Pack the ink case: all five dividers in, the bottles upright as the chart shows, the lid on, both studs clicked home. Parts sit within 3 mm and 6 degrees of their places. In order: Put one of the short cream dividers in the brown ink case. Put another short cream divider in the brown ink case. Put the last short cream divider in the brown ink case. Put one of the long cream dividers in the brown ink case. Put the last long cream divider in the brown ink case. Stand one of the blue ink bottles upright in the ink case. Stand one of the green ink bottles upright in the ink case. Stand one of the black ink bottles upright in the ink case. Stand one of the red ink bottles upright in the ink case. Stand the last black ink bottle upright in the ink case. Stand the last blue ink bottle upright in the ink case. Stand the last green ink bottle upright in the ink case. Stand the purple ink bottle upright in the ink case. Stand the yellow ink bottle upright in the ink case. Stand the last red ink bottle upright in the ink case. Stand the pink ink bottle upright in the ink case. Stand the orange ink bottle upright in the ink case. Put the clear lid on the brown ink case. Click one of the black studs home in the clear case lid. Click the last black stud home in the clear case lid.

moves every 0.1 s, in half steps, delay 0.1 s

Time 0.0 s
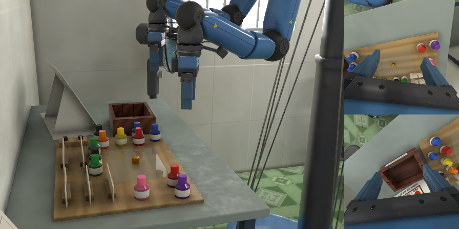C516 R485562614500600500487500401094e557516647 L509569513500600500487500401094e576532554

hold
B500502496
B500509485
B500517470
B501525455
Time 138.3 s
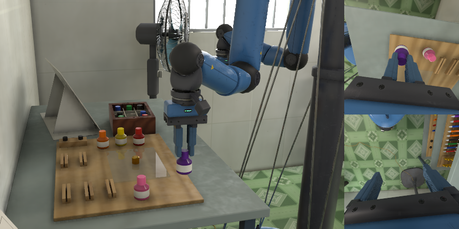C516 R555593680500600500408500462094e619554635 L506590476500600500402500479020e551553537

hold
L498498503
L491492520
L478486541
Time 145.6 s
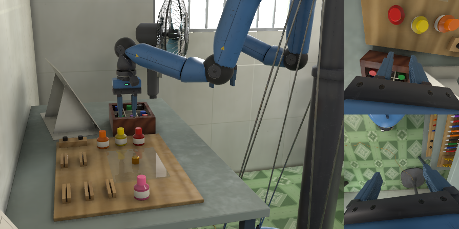C516 R555593680500600500408500462094e619554635 L460599579500600501402500478037e536551553

L489508433
L490508449
L493512468
L498514486
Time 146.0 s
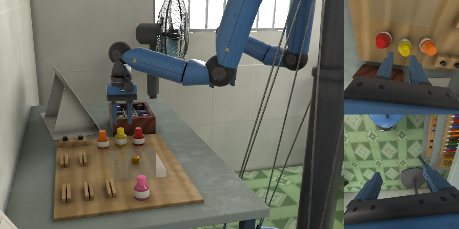C516 R555593680500600500408500462094e619554635 L457601565500600500402500478037e536551550

L501508496
hold
hold
L500500500
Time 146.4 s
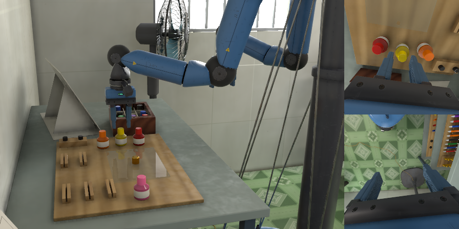C516 R555593680500600500408500462094e619554635 L457603564500600500402500478037e536551550

L500502500
L497508500
L496516502
L496518502
L497516500
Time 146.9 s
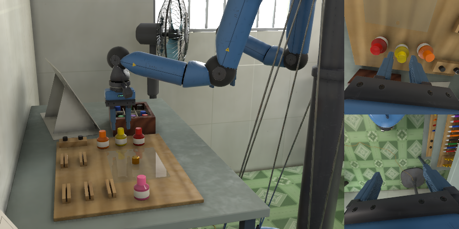C516 R555593680500600500408500462094e619554635 L457606565500600500402500478037e536551550

hold
L500502500
L500500500500500500463
hold
hold
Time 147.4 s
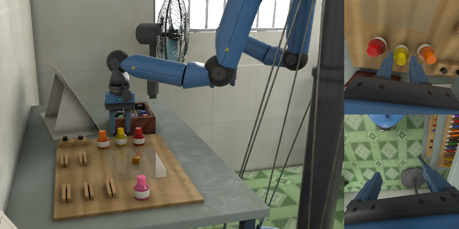C516 R555593680500600500408500462094e619554635 L456607565500600500402500478037e536551550

hold
hold
hold
L500496500
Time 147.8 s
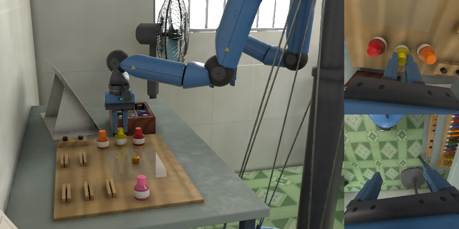C516 R555593680500600500408500462094e619554635 L456607565500600500402500478020e536551550

L500480500
L498462499
L500446500
L503436500
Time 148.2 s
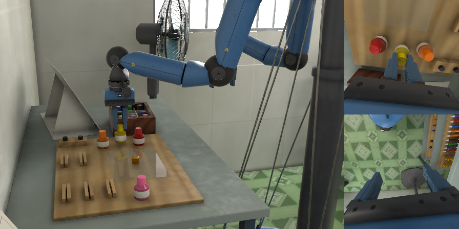C516 R555593680500600500408500462094e619554635 L456602564500600500402500478020e535551550

L503444500
L501458498
L501478498
hold
